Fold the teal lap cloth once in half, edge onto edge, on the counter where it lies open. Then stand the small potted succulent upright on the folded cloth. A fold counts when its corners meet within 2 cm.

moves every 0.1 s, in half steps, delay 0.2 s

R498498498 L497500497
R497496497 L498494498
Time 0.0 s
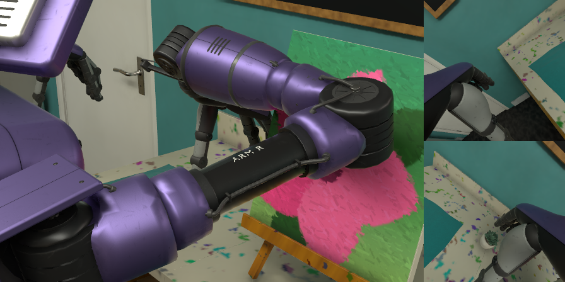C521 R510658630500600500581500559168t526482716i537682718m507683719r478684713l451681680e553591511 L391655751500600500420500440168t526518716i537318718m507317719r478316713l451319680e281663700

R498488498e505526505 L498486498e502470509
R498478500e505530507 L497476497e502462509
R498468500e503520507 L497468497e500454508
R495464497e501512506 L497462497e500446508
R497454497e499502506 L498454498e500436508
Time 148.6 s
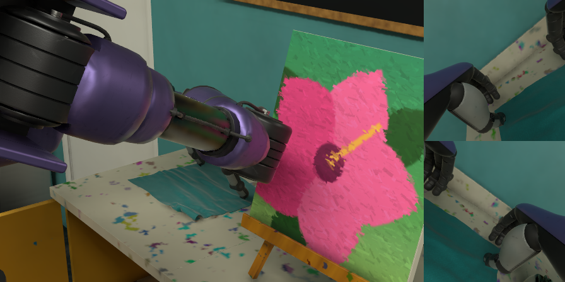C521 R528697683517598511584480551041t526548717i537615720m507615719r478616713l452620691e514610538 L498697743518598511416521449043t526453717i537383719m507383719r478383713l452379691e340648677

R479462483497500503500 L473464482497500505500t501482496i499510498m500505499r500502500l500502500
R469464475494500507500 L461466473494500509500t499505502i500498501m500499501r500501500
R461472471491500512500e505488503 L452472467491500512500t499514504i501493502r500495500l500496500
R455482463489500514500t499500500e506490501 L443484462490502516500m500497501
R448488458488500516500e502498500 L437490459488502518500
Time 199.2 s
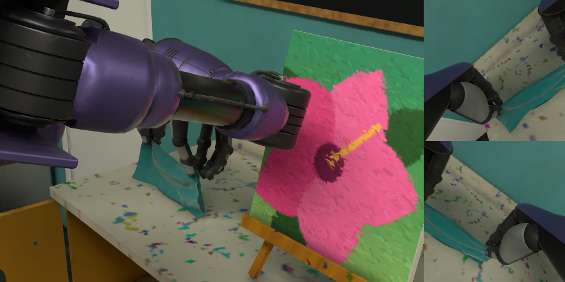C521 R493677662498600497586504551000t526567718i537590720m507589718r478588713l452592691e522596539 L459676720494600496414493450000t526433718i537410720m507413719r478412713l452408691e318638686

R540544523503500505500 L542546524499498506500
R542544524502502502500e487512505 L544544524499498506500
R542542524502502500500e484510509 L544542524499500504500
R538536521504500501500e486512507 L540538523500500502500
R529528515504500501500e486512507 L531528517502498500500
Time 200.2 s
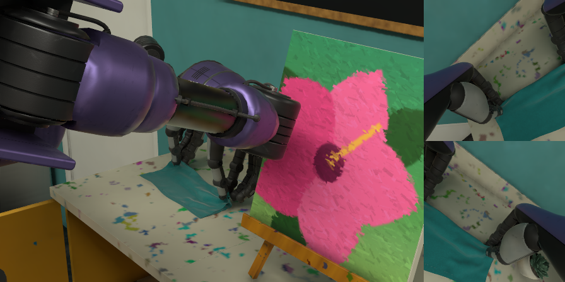C521 R511696673490599493586512550000t526567718i537590720m507589718r478588713l452592691e517600540 L477695730481598489415478451000t526433718i537410720m507413719r478412713l452408691e346638687

hold
R498498498 L496498499502500498500
hold
hold
L498498498
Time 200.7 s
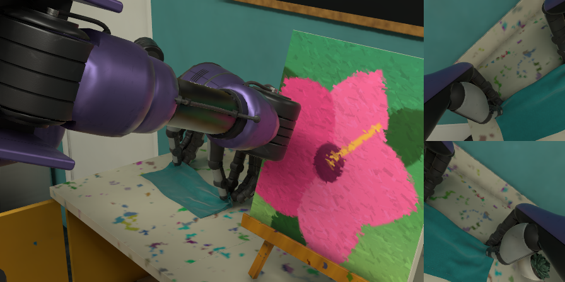C521 R511696673491599495586510550000t526567718i537590720m507589718r478588713l452592691e518601540 L477695731482598490415480451000t526433718i537410720m507413719r478412713l452408691e345638687

hold
hold
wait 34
Li499508498l499500500
Rt501505497i500500499m500506500r500508501l498507501 Lt501502500i500493501m500488502r499486503l496487503
Rt501487500i500517502m500515500r500516500l498518501 Lt500533502i500468503m500467503r499466504l497466505
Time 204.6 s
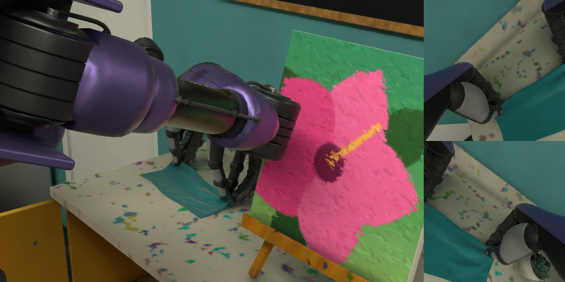C521 R511696673491599495586510550000t526567718i537590720m507589718r478588713l452592691e518601540 L477695731482598490415480451000t526433718i537410720m507413719r478412713l452408691e345639687

Rt500473500i500530501m500533501r500537502l499533500 Lt501547502i500439500m500434502r499437500l499441500
Rt500473501i500530500r500528500l501526499 Lt500551499i500445498m501450499r501451498l504458498
Ri500519499m500519501l501516499 Lt500531497i499470496m501474497l502477496
Ri500509498r500504498l501507499 Li500489498m500489497r501490498l502488496
Li500497499m500494499
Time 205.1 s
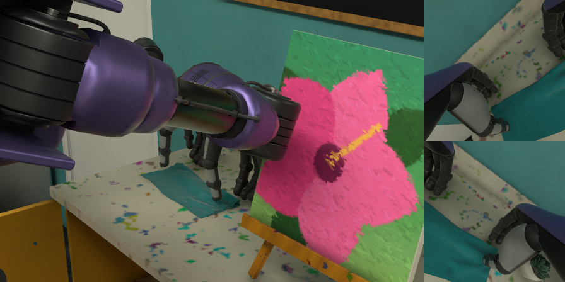C521 R511696673491599495586510550056t526540718i537621721m507623719r478624713l452626691e518601540 L477695731483598490415480451112t526487718i537347720m507350720r478348714l451350693e345639687

Lr500497499
hold
R498496498
R497484497 L498488498
R497468495 L499474496
R494450490 L502456492
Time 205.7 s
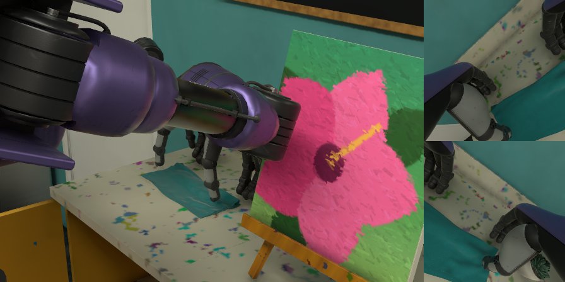C521 R511696673491599495586510550061t526538718i537625719m507625720r478626712l452630691e518601540 L477695730482598490415480451122t526492717i537344719m507344719r478343713l453343691e345638687

R492436482500498500500 L505444487
R487424468500488500500e532472487 L514434474500508500500
R482418455500478500500e550466468 L521428460498516498500
R475422437498472500500e558470452 L531430443499522496500
R470430424498468502500e558478441 L538438431499526496500
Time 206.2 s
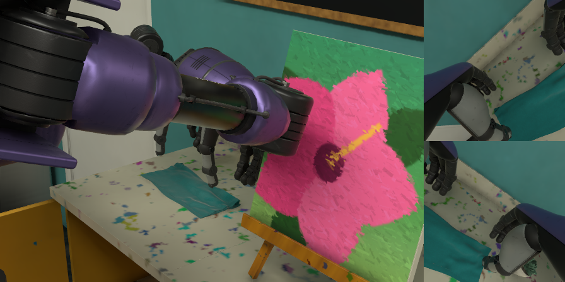C521 R509680669493600497583507555061t526538718i537625719m507625720r478626712l452630691e528594533 L480682727483598491414481454122t526492717i537344719m507344719r478343713l453343691e348635689

R466442414497468503500e558480433 L544448424499528496500
R470450407495468503500 L547458418499528496500
R469462403493468503500 L548466416499528496500
R467470400493466503500 L548472414497528493500
R468478396493466503500e545486420 L550478413498528491500
